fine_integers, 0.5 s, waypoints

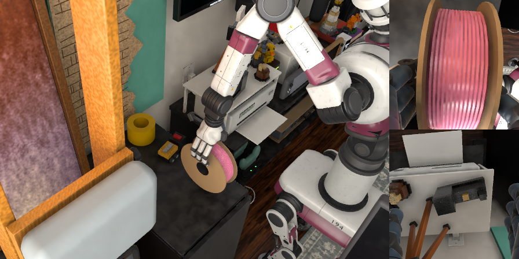R 528 61 325, 0 0 -100, 0 100 0, 126, tips 0 -75 145, 23 74 147, 0 74 147, -23 74 147. L 402 436 180, 1 0 -100, 2 -100 0, 58, tips 0 40 145, 23 -35 147, 0 -35 147, -23 -35 147. Camera -121 1204 1206, 43 -56 -71, -74 -67 8
52766,6115,32476,-7,31416,-4,12610,0,-7529,14510,2303,7361,14675,0,7361,14675,-2303,7361,14675,40235,43621,17980,31397,262,93,5779,0,4016,14450,2303,-3538,14652,0,-3533,14655,-2303,-3528,14657

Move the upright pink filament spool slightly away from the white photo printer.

52741,6091,32459,-5,31417,-1,12610,0,-7528,14510,2303,7360,14675,0,7360,14675,-2303,7360,14675,40237,43617,15380,31430,287,24,4316,0,921,13649,2303,-1691,14249,0,-1685,14249,-2303,-1679,14249
